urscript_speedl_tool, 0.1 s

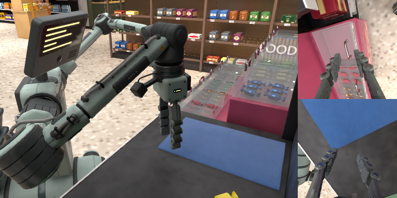R 49 333 521, 4 100 3, 33 1 -94, 52. L 73 388 953, 28 95 -17, -80 33 51, 36. Camera 1350, 0 41 91, 100 1 0

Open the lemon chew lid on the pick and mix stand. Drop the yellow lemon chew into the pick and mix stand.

speedl(in_tool([0.044, 0.228, -0.006, 0.00, 0.00, 0.00]), a=5) # right
rq_move(140) # right
speedl(in_tool([-0.006, -0.007, 0.014, 0.00, 0.00, 0.00]), a=5) # left
rq_move(177) # left
